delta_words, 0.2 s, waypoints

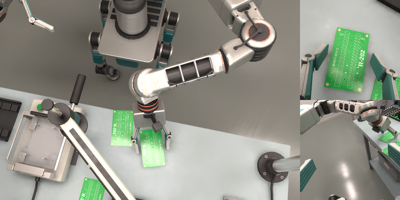R -257 693 511, 87 31 -39, -43 7 -90, 144. L -1 947 132, 7 81 -58, -99 0 -12, 91. Camera 974, -1 95 30, 100 1 0

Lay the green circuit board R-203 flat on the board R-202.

R right 0 L left 14 up 23 away 11 cw 1
